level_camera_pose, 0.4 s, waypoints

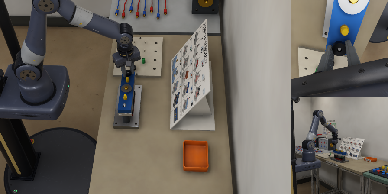R -127 1385 1302, 0 100 0, -89 0 -45, 27. Base. Camera 1523, -3 77 64, 100 4 0
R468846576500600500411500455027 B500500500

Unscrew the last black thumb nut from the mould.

R468846576500600499475499403015
